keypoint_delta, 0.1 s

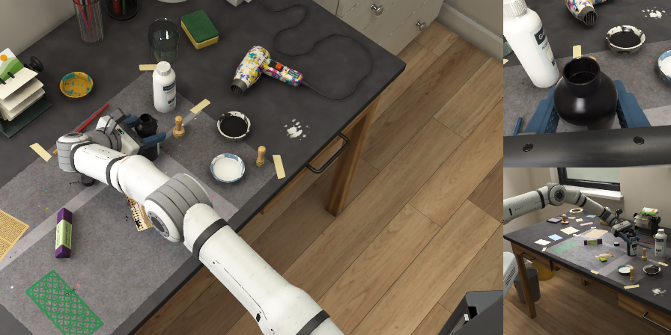R -125 1566 1083, 64 46 61, 69 1 -73, 52. Camera 2415, 5 84 53, 100 -6 0

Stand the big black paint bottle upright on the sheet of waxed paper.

R501500499480500521519501481
